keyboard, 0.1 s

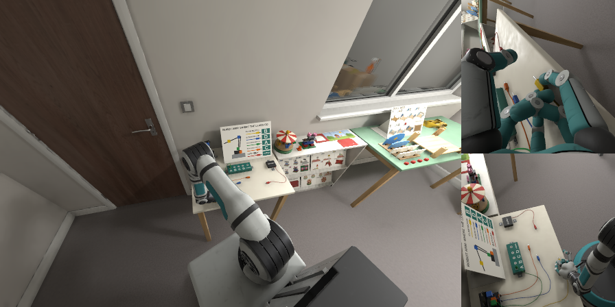R 31 949 521, 80 54 27, -60 68 41, 50, tips 0 -61 146, 15 -5 146, -12 -18 92, -10 13 147, 14 5 119. Base. Camera 965, 0 71 71, 100 0 0

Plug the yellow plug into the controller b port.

> f1 x1
